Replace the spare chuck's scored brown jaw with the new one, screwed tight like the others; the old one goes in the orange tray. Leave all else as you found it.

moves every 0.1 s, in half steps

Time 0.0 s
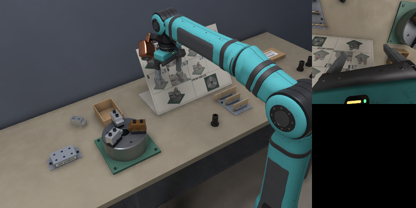C538 R498666503500600500434500425110

R500498497500500500460
R492492485500500500460
R479480465500500500460
R461466435500500500460
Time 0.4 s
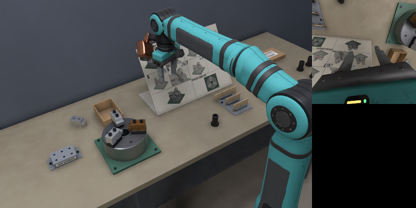C538 R496665500500600500434500425052

R446454412500500500460
R434446396500500500475
R430442388
R427442385
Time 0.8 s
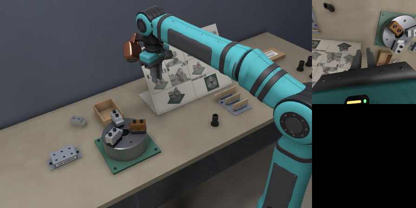C538 R485656484501600500434501425016

R429442384
R427442385
R427440385
R431444390
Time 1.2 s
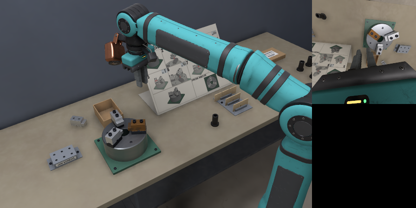C538 R473647464501600501434501425016

R437448399
R448458418499500501500
R462470440
R478482463
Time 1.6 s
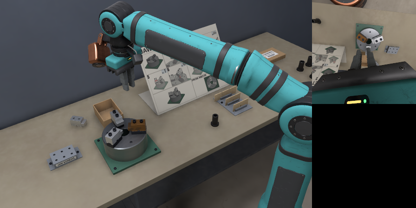C538 R464640451500600500434501425016

hold
hold
R501496499
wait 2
R501498499
hold
R503498497
R503496497
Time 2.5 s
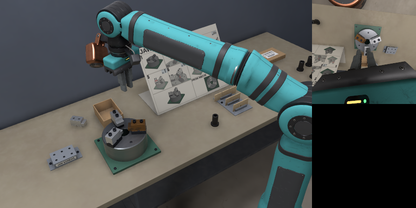C538 R463640450500600500434500425016

hold
hold
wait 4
E492500
E468499
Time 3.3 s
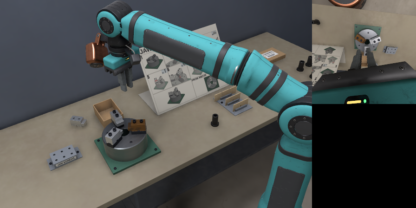C538 R463639450500600500434500425016

E435498
E404497
E386497
E385497
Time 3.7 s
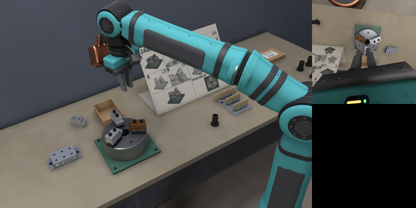C538 R463639450500600500434500425016

E404498
E438499
hold
hold
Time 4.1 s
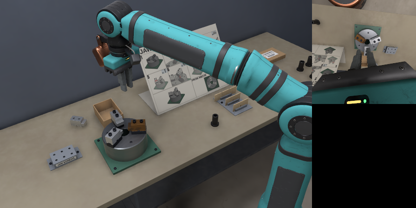C538 R463639450500600500434500425016

hold
hold
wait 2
E498499
E485497
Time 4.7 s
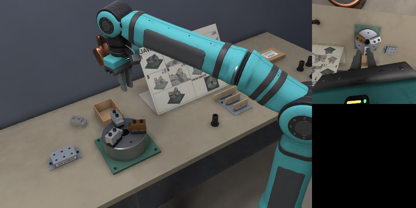C538 R463639450500600500434500425016

E459493
E425488
E393483
E370480
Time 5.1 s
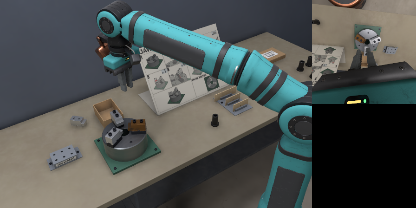C538 R463639450500600500434500425016

E361478
E366479
E386482
E417487
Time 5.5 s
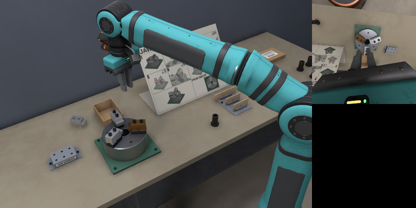C538 R463639450500600500434500425016

hold
hold
hold
hold
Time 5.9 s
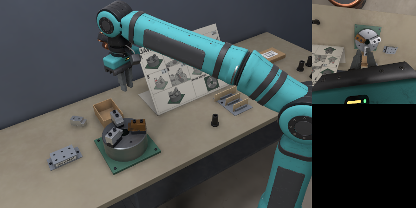C538 R463639450500600500434500425016

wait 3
E505500
E524503
E554508
E589514
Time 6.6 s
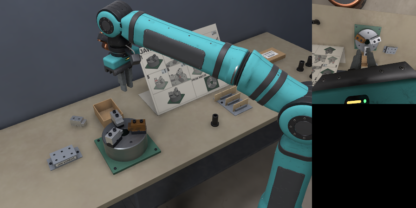C538 R463639450500600500434500425016

E617519
E635522
E638522
E628520
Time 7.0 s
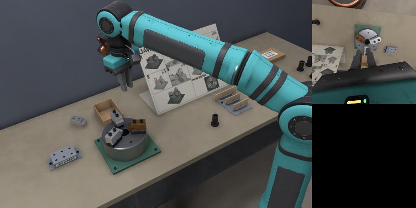C538 R463639450500600500434500425016

E603516
E568511
hold
hold
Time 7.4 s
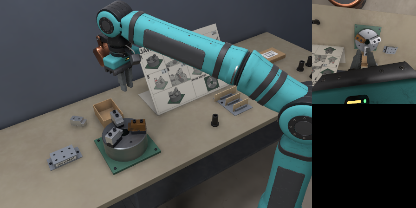C538 R463639450500600500434500425016

hold
hold
hold
hold
R510520505500542500500
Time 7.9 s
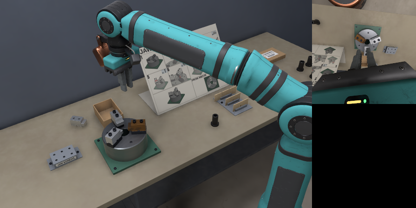C538 R463639450500600500434500425016

R516542509500586500500
R521562513500622500500
R522568514502636501500
R522572518502642501500
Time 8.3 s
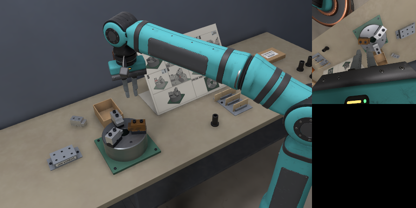C538 R466650452500600500401500485016

R523572516502644501500
R521572515500644500500
R518574513500642500500
R515574511500642500500
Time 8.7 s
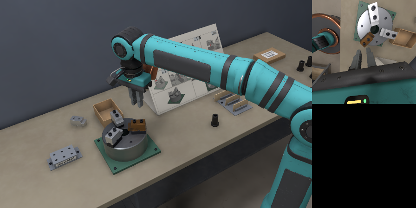C538 R469663455500600500423500563016

R513574508500642500500
R510568504500632500500
R508558503500612500500
R504538501500578500500
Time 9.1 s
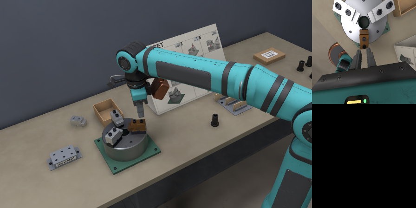C538 R471673456500600500479500598016

R502520500500542500500
hold
R502500498
hold
hold
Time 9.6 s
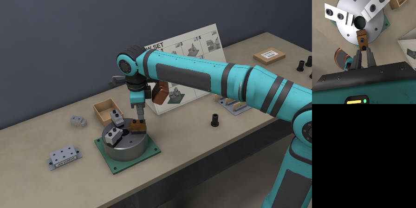C538 R471676456500600500497500600016

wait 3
R502512498
R500524498
R500530498
R500526500
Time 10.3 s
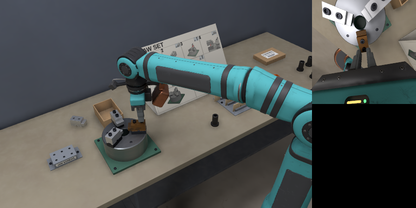C538 R471679456500600500497500600016

hold
R502506498
hold
R502498498500500500484
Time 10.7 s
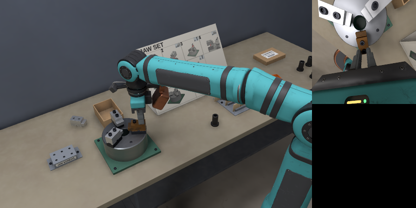C538 R471681456500600500497500600016

hold
hold
hold
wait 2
R502498498500456500500
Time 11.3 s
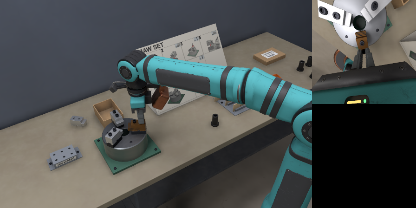C538 R471681456500600500496500600011

R502498498500410500500
R502498498500374500500
R500498498500362500500
R502498496500360500500
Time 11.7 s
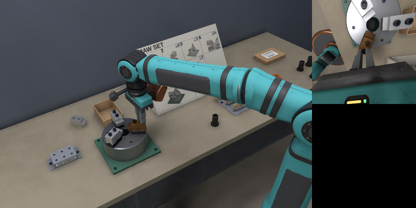C538 R471681456500600500433500575011

R502498497500360500500
R502498496500360500500
R502498496500360500500
R503498497500360500500
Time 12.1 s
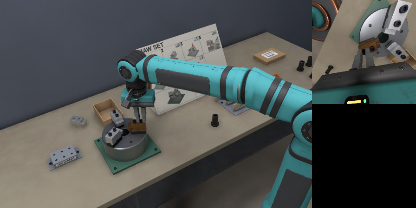C538 R470681456500600500400500503011

R501498496500360500500
R502498496500358500500
R503498497498358499500
R504498497498360499500
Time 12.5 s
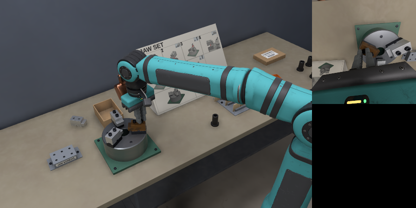C538 R470681456500600501429500429011

R503498497498360499500
R503498497499360498500
R503498496499360498500
R503498497500360500500
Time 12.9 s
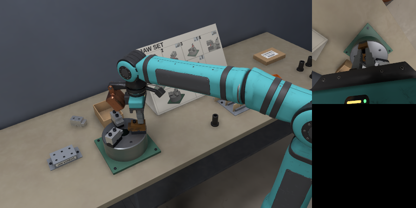C538 R470681456500600500503500400011

R504498498498358500500
R504498497498358500500
R503498497499360497500
R504498498499360497500
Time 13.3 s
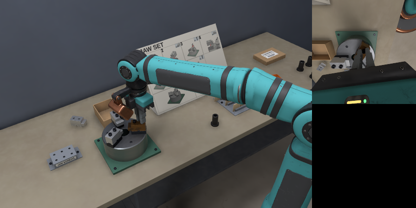C538 R470681456500600500575500434011

R504498498500360497500
R503498498499360498500
R504498498499360498500
R504498499500360498500
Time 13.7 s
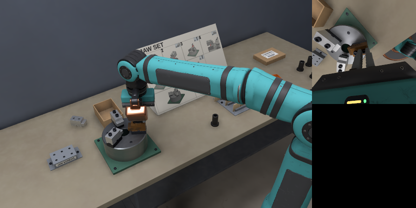C538 R470681456500600500600500509011

R502498498500360500500
R502498498500388500500
R503498499500432500514
R503498499500472500505
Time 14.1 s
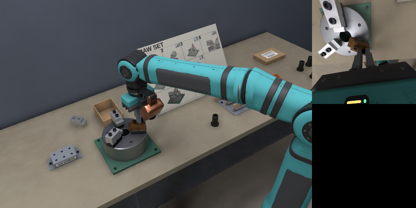C538 R471681456500600500578500563021

hold
R501498498
hold
R501496498
R501492498
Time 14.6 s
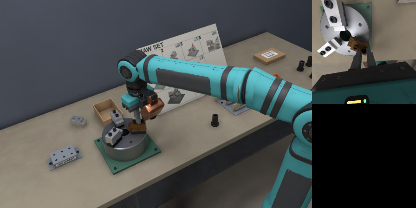C538 R471681456500600500577500564016

R501490498500528500500
R501492498500572500500
R503496500500610500500
R503498499500632500500
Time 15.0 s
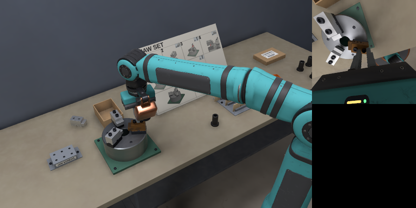C538 R471680456500600500596500527016

R503498499500638500500
R502498498500640500500
R502498498500638500500
R502498500500638500500
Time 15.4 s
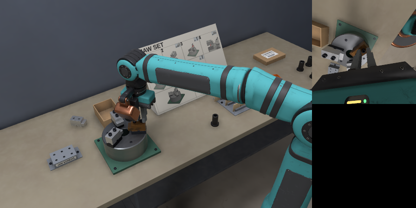C538 R471680456500600500586500448016

R502498499501640502500
R502498499501640502500
R501498499501640501500
R501498498500638500500
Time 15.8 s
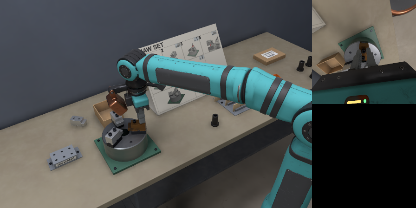C538 R471680456500600500521500402016

R503498499500638500500
R502498498500638502500
R502498500500640502500
R502498499501640502500
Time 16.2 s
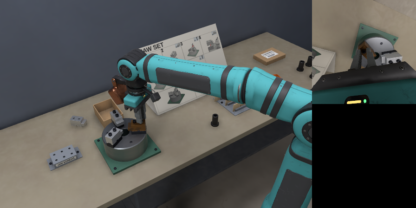C538 R471680456500600500443500418016

R502498499500640500500
R502498499502640499500
R501498498501638498500
R501498498500638500500
